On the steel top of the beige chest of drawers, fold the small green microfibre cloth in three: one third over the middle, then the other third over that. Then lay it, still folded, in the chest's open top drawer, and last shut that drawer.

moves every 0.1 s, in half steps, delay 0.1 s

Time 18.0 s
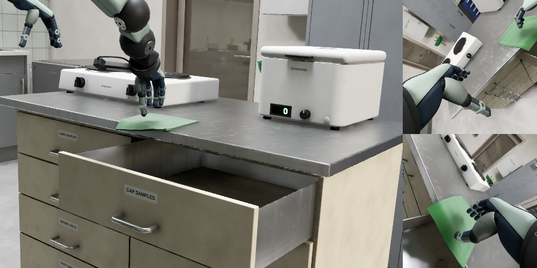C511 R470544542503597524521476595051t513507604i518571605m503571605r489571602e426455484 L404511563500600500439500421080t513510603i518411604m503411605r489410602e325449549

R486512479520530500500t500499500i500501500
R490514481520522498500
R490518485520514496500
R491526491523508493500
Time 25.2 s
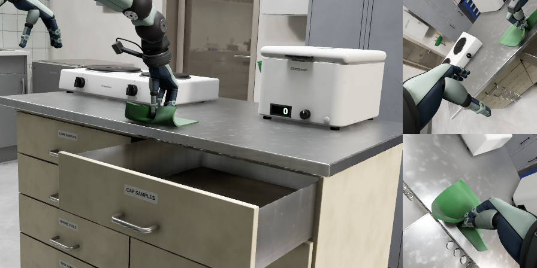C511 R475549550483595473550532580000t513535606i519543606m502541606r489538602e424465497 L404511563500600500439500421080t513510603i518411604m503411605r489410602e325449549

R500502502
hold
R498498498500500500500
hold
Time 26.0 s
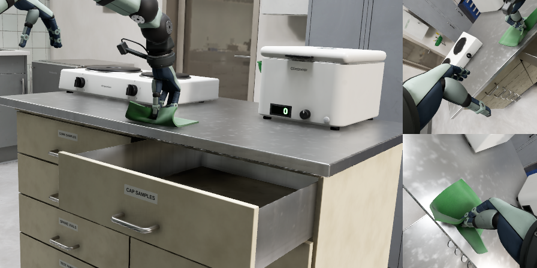C511 R475549551480593469550537579000t513535606i519543606m502541606r489538602e427468498 L404511563500600500439500421080t513510603i518411604m503411605r489410602e325449549

R505498511487506508500
R503500510489506507500
R501498506493504507500
hold
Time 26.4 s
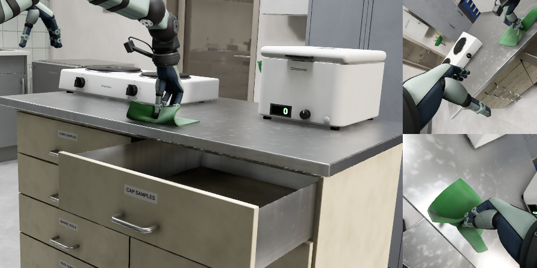C511 R476549554474589462550546573000t513535606i519543606m502541606r489538602e432474499 L404511563500600500439500421080t513510603i518411604m503411605r489410602e325449549

R498498498498500500500
hold
hold
R498498498502500498500m502487492
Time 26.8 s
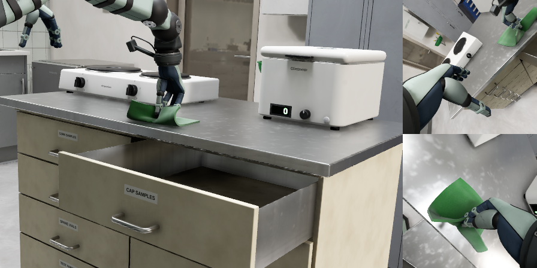C511 R476549554472587460550548572000t513535606i519543606m502541606r489538602e433475499 L404511563500600500439500421080t513510603i518411604m503411605r489410602e324449549

R500498500506500495500t504531484i497483491m502493494r500504501
R500496500511500493500t501509495i499499499m501504498r500507500
R498496502515500490500t500492499i499508500m500510499r499515501
R498498502517500488500t499490498i499510499m498511499r500511500
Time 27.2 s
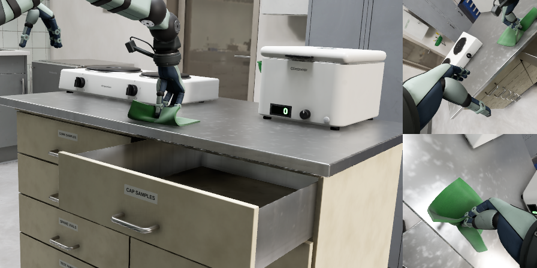C511 R477549554475590464551544574000t513535606i519544606m505543606r489541602e431473499 L404511563500600500439500421080t513510603i518411604m503411605r489410602e324449549

R500498502519500486500t500489499i499509499m499510500r501508500
R500498502521500486500t500493499i499505499m500504500r501503500
R502496504521500486500t500498500i500501500
R502498504519500486500t500497500i500502500m500502500r500504500
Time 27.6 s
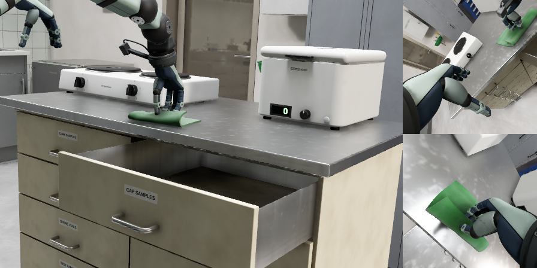C511 R477549556485597479555526579017t513525604i517554605m503554605r490553602e425467498 L404511563500600500439500421080t513510603i518411604m503411605r489410602e325449549

R500498502517500488500t500496501i500503500m500504500r500505500
R498498500511500493500
R498498500508500495500m500502500
hold
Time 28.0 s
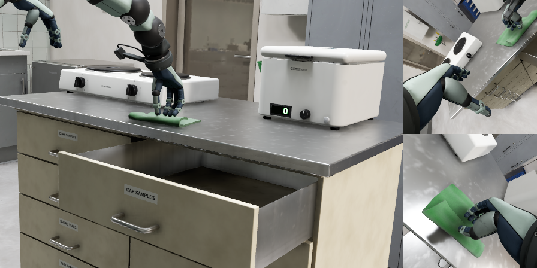C511 R478549557492599488557514581023t513521604i517557605m503557605r490557602e423465498 L404511563500600500439500421080t513510603i518411604m503411605r489410602e325449549

hold
hold
R500494502502494498500
R503488506504486498500t500499500i500502500m500502500r500502500
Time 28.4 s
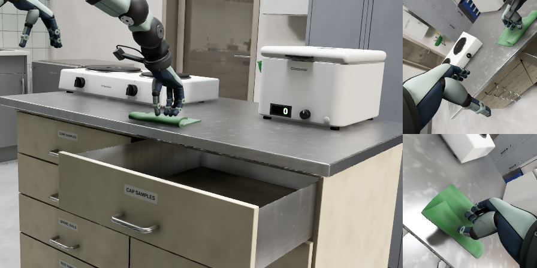C511 R478549557493599490557512581024t512521605i517557605m503558605r490558602e422465498 L404511563500600500439500421080t513510603i518411604m503411605r489410602e325449549

R505480511504474498500t500497500i500504500m500503500r500503500
R506476515506462497500t500499500i500502500m500501500r500502500
R506478513506454497500t500496500i500504500m500504500r500504500
R505482509506450499500t500498500i500501500m500501500r500501500
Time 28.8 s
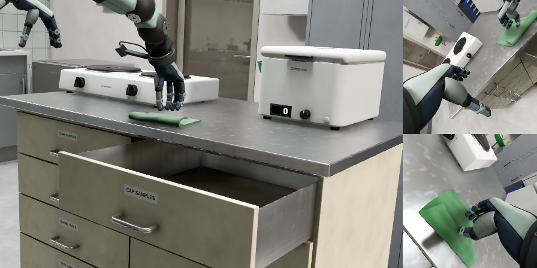C511 R479546560496600492541509591028t512519605i517560605m503560605r490560602e426465496 L404511563500600500439500421080t513510603i518411604m503411605r489410602e325449549

R503490506504446500500t500495500i500505500m500505500r500504500
R500496502504442500500t500499500i500501500m500501500r500501500
R498500500504442500500t500496500i500504500m500504500r500504500
R498500500504442498500t500495500i500504500m500504500r500504500
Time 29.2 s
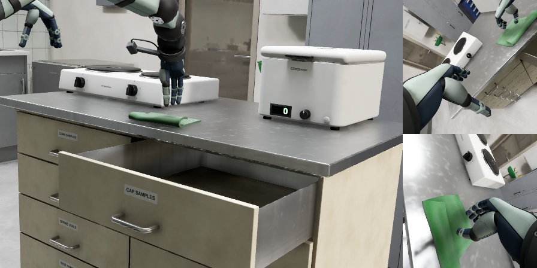C511 R481543562500600495503505600035t512516605i517564605m503564605r490564602e437471493 L404511563500600500439500421080t513510603i518411604m503411605r489410602e325449549

R498502500506444495500r500504500
R496504498507444493500
R494506497507444493500
R496506496507444491500
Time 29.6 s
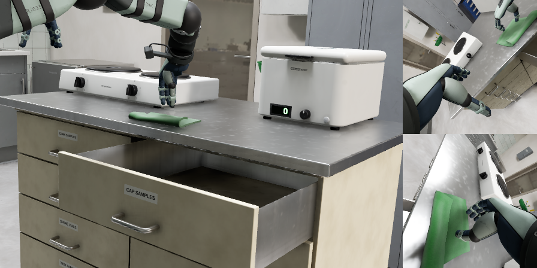C511 R481544562504600500461502592043t512511605i518567605m503567605r490568602e448483490 L404511563500600500439500421080t513510603i518411604m503411605r489410602e324449549

R497506494509446491500
R497504494509452493500
R495502494506464495500
R494502497504476498500
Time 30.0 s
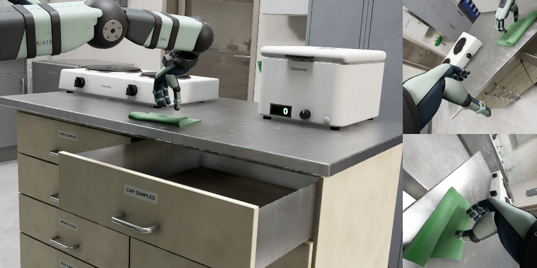C511 R481545562509599510428500570044t512511605i518567605m503567605r490568602e454500489 L405511563500600500439500421080t513510603i518411604m503411605r489410602e324449549

R492500497502486498500
hold
hold
hold
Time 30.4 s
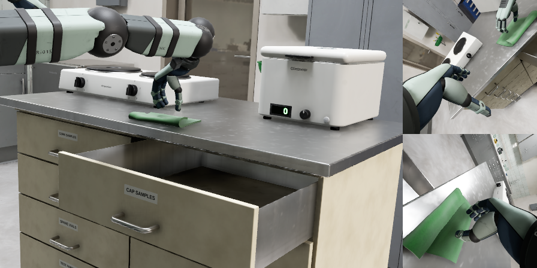C511 R481545562509599512420500561044t512511605i518567605m503567605r490568602e454502490 L404511563500600500439500421080t513510603i518411604m503411605r489410602e324449549

hold
hold
R494498499
hold
hold
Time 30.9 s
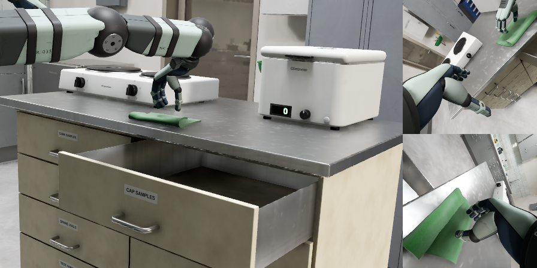C511 R481546562509599512421500561044t512511605i518567605m503567605r490568602e454502490 L404511563500600500439500421080t513510603i518411604m503411605r489410602e324449549

hold
R496506500
R496516502502500498500
R496526504
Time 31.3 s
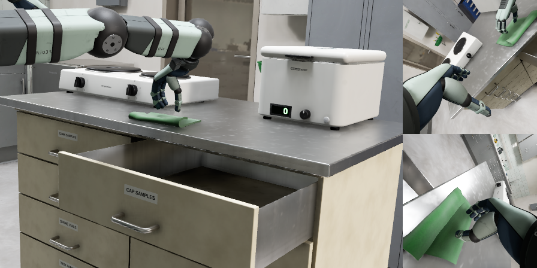C511 R481547562509599513421500561044t512511605i518567605m503567605r490568602e454503490 L404511563500600500439500421080t513510603i518411604m503411605r489410602e324449549

R496528504502500498500
R496524502
R496516498500502500500
R496508496498508502500
